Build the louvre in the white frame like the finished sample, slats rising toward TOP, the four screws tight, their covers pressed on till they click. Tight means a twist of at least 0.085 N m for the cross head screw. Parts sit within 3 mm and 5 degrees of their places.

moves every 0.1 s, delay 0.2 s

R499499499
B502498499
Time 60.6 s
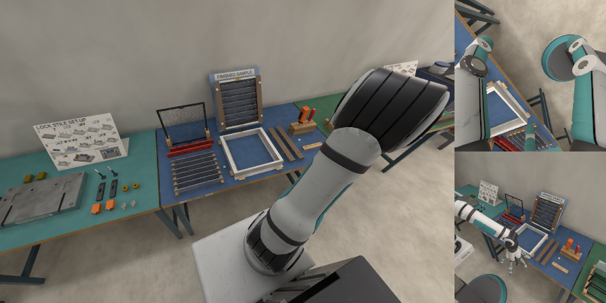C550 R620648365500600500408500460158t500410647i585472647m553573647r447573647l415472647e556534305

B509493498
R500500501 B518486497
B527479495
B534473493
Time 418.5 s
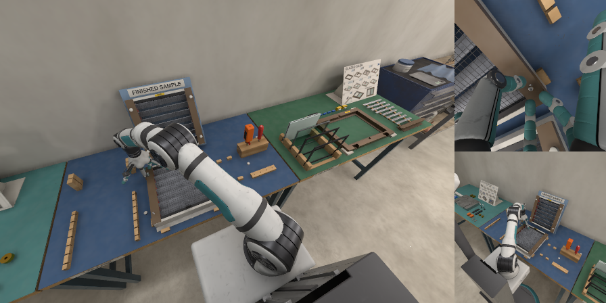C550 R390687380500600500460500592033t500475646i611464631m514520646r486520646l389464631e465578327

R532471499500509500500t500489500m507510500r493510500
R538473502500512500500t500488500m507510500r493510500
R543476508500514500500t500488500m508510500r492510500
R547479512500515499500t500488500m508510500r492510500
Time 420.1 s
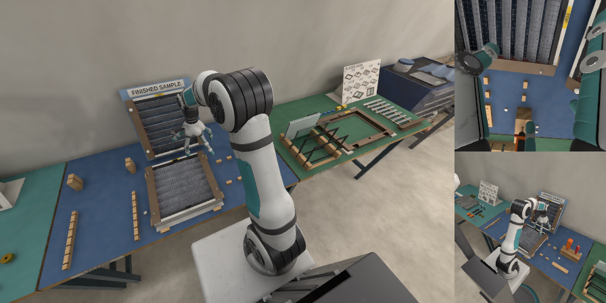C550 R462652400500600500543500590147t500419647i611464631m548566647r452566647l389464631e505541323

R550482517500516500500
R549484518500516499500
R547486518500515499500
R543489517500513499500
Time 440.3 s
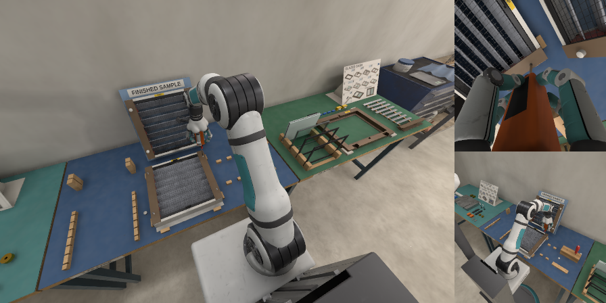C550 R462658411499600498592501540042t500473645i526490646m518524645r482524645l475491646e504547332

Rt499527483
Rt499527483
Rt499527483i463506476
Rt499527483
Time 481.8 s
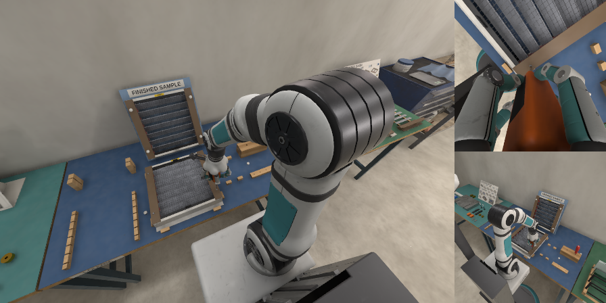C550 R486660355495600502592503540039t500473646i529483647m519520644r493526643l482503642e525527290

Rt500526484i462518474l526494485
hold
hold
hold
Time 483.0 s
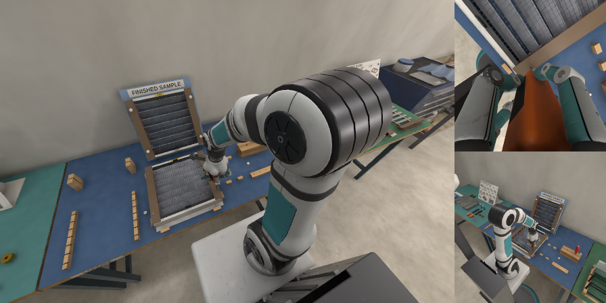C550 R486661355495600502591503540039t500473645i529483647m519520644r493526643l482503642e524527290

hold
hold
hold
hold
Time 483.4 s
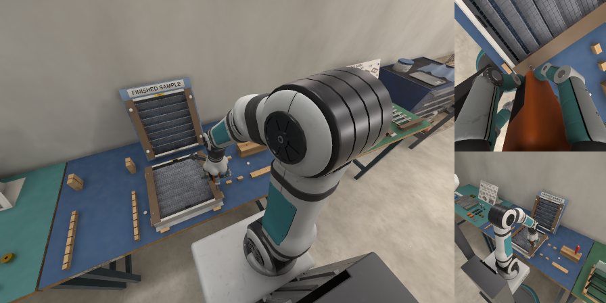C550 R486661355495600502591503540039t500473646i529483647m518521644r493526643l482503642e524527290

hold
hold
hold
hold
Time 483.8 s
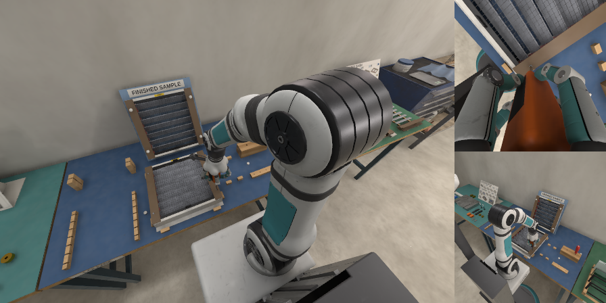C550 R486661355495600502591503540038t500472646i529484647m517521644r492525643l481503642e524527290

hold
hold
hold
hold
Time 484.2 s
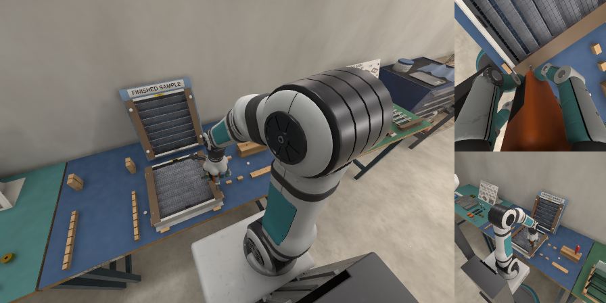C550 R486661355495600502591503540038t500472646i529484647m517521644r492525643l481503642e524527290

hold
hold
hold
hold
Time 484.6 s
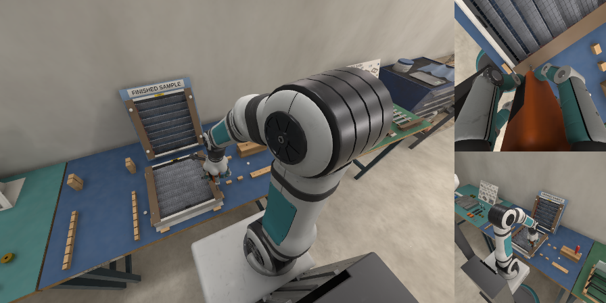C550 R486660355495600502591503540038t500472646i529484647m517521644r492525643l481503642e525527290

hold
hold
R501485500
R501468500
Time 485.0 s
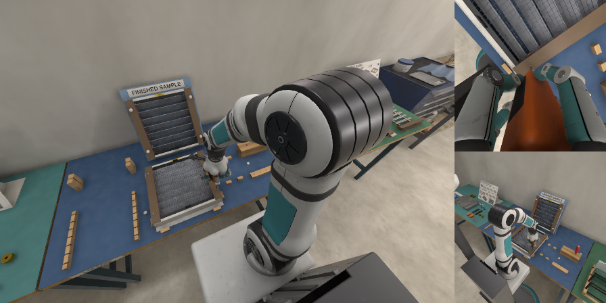C550 R486660355495600502591503541038t500472646i529484647m517521644r492525643l481503642e524527290

R501472500
hold
R501498500i463517476m484478484r512474484l527499482
hold
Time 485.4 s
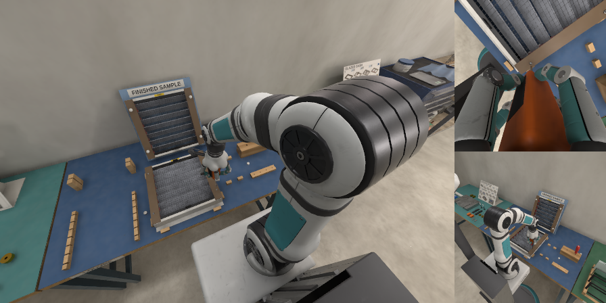C550 R486652355495600502592503540038t500472646i529484647m516521644r491525643l481502643e528526284

R501498500
hold
R504498505
R509499513
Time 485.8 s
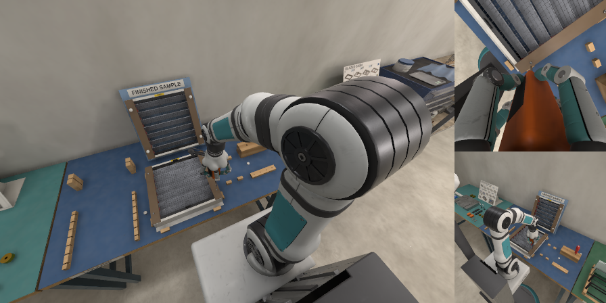C550 R486652355496600502592503540038t500472646i529484647m516521644r491525643l481502643e528526284

R516499524500501500500i462516476m485477484l527500482
R522498535500502500500t500526485r512475483
R525498541500502501500
R526500541500502501500
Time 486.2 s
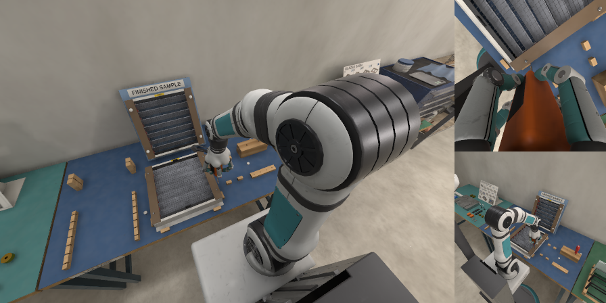C550 R489652361496600502592503540038t500472646i529484647m516521644r491525643l481502643e527526287

R527500540501502500500
R526499541501502500500
R525498541501502500500
R525497542501502500500
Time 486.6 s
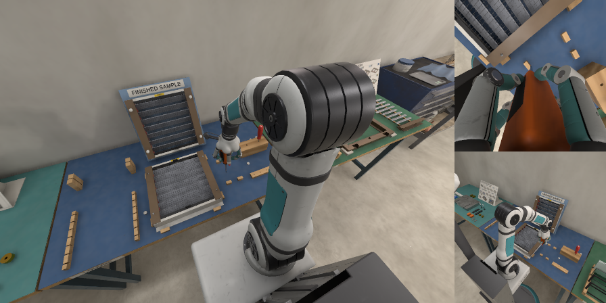C550 R500652378495600502593504537038t500472646i529484647m517521644r491525643l481503642e525528298

R526496542501502500500
R526497542500502500500
R526497541500502500500i462516476m485477484r512476484l527501482
R526498542501502500500
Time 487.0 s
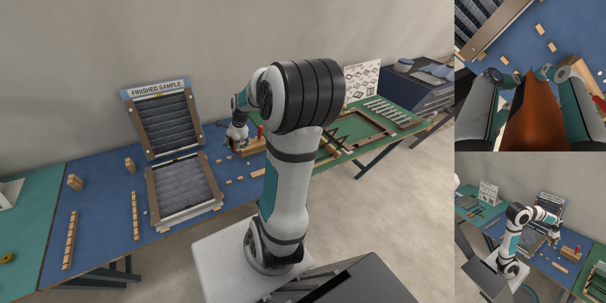C550 R510652396494600502594505534038t500472646i529484647m517521644r491525643l481503642e526532311

R525498541501502500500
R523498538
R520499533501501500500
R518500527
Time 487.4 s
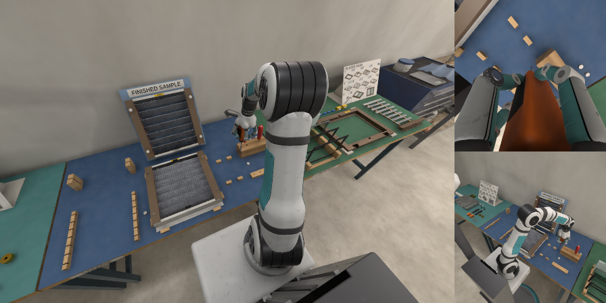C550 R521651414494600502595505531038t500472646i529483647m517521644r492525643l482503642e528538325

R515501520
R512500515
R507500508
R503499502
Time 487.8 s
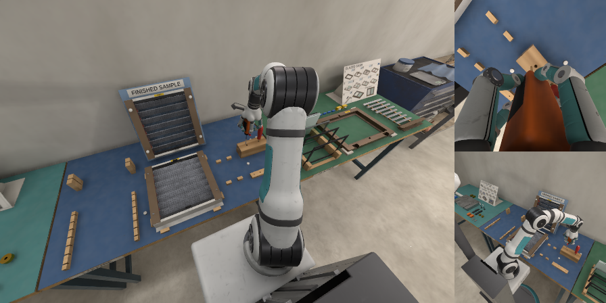C550 R529652427494600502595505530038t500472646i529483647m517521644r492525643l482503642e531544334

hold
Ri462515476m486477484r512476484l526501482
R500498499
hold
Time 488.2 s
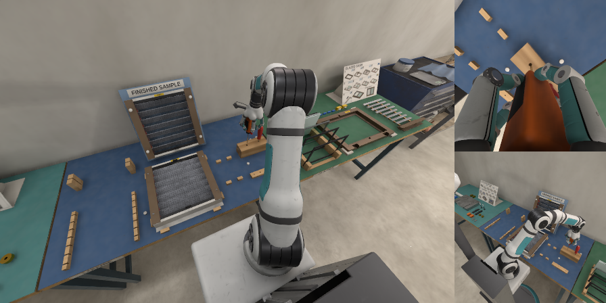C550 R531653429494600503595505530038t500472646i529483647m517521644r492525643l482503642e532546336

hold
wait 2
R499498498
hold
R499498499
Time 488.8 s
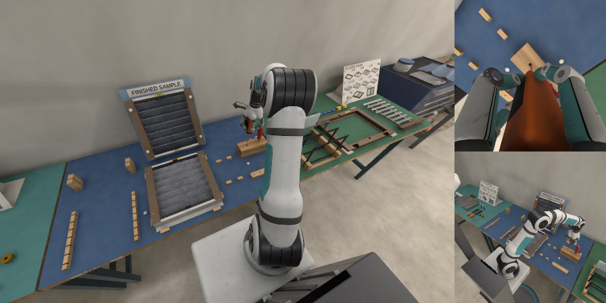C550 R530653429494600503595505530038t500472646i529483647m517520644r492525643l482503642e531546336

hold
hold
R500500498
R500501497
R500503497
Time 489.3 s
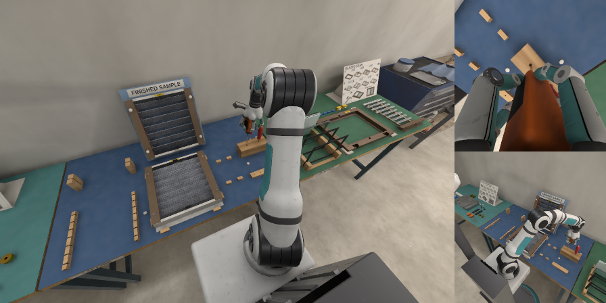C550 R530653429494600503595505530038t500472646i529483647m517520644r492525643l482503642e531546336

R501503498
R501505499
R501507499
R500509498
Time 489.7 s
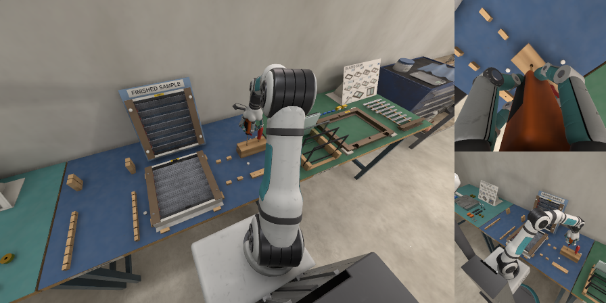C550 R530654429494600503595505530038t500472646i529483647m517520644r492525643l482503642e531546336

R501510498
R501512499
R501513499
R500514499
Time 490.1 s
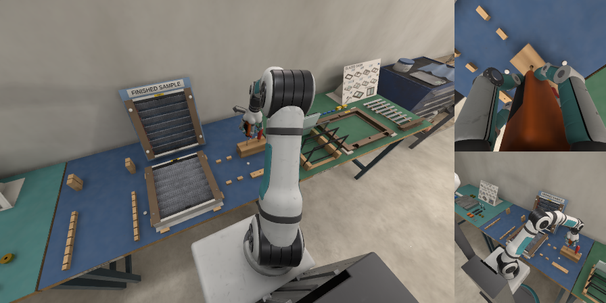C550 R530659429494600503595505531038t500472646i529483647m517520644r492525643l482503642e531547337

R500514499m487476484
R500513499
R500511499
R500509499
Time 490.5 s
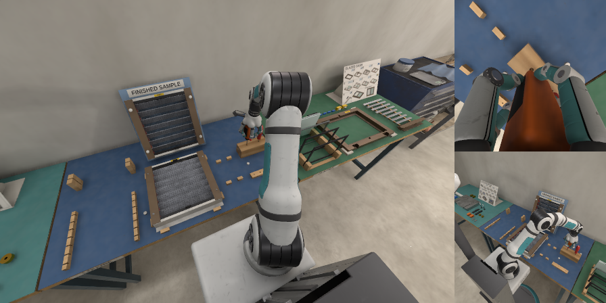C550 R530666429494600503595505530038t500472646i529483647m517520644r492525643l482503642e532549340

R500507499
R500504499
R500502498
R500500498
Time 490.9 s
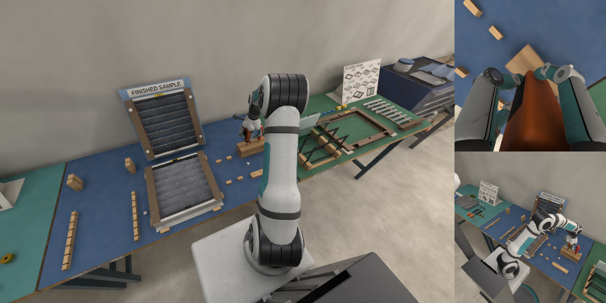C550 R530671429494600503595505530038t500472646i529483647m518520644r493525643l482503642e532551342

R500499499
hold
hold
R500499499t500520490i470513483m489482489r509481489l520501487
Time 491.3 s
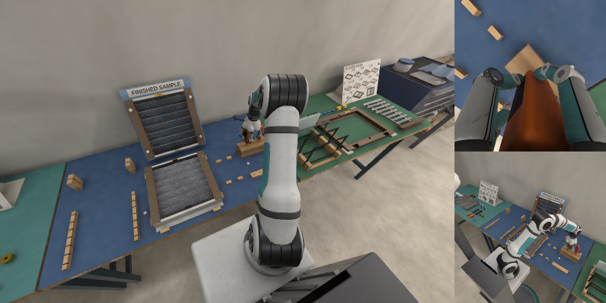C550 R530672429494600503595505530038t500472646i529483647m518520644r493525643l482503642e532552342

Rt500507497i489505496m496493497r503493497l507500496
Rt500499500i500500501m500500501r500500501l499500500
Ri501500500m500501500r499500500
Rr499500500l499500500
Rt500500499m500500499r499500499
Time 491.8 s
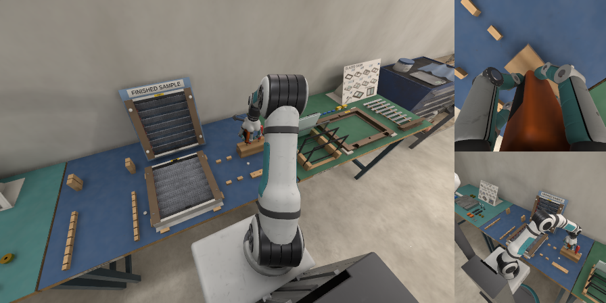C550 R530672429494600503595505530040t500471646i531482648m519521644r493526643l481503642e531552342

Rt500498499i501499499m502501499r498502499l497499500
Rt500493500i505501499m505507501r492505501l491494502
Rt500489500i509502498m508513501r486509502l483488503
Rt500488500i511503499m508514502r485510503l481487503
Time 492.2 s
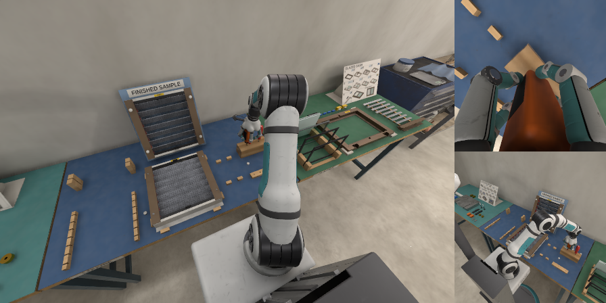C550 R530672429494600503595505530044t500469646i532482648m519522644r491527643l480503642e531552342

R501499499t500491500m505511501r488507502l484489502
Ri504502500m502505501l490493501
Rr497501501l495496501
Rr499500501
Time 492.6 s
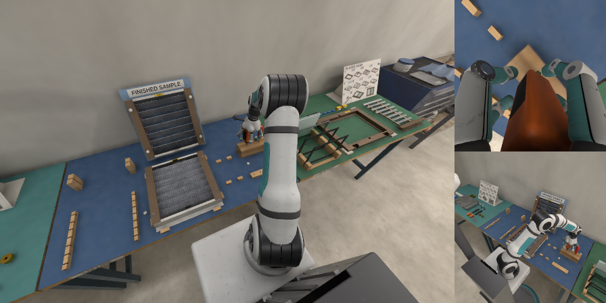C550 R530672429494600503595505530072t500456646i542485646m527536646r476536646l462490646e532552343

hold
hold
R499493500
R497486501
R496478503
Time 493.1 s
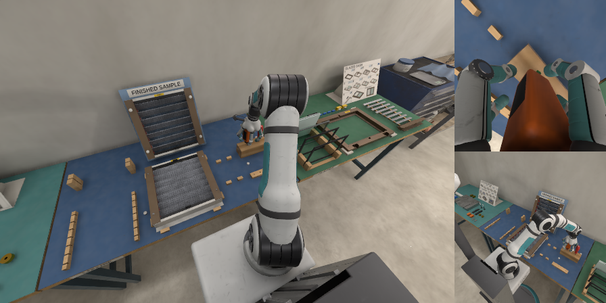C550 R530672429494600503595505530076t500455646i544486646m528537646r473537647l457486647e532552343

R495473503
R496470502
R497470502
R497469502
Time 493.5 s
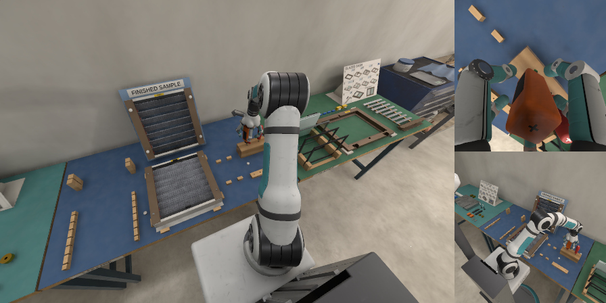C550 R528664430494600503595505530076t500455646i544486646m528537646r473537647l457486647e531549340

R498470501
R498470502
R498472503
R498477503
